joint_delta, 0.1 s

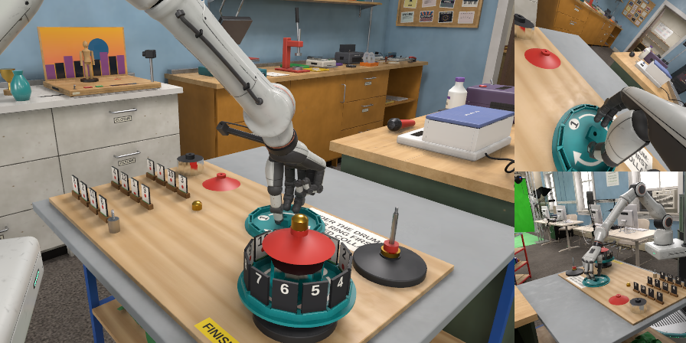R joints -20 36 97 44 20 -70, 675 300 54, 0 0 -100, 74 67 0, 45, tips 21 33 177, 34 100 179, 9 99 178, -14 57 94, -30 55 84. Torso joints 518. Base. Camera 335 -515 465, 29 89 -34, 95 -31 2

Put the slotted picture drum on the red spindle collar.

R500512500534490469501t500499500i500500500m500499500r500500500l500500500 B500500500
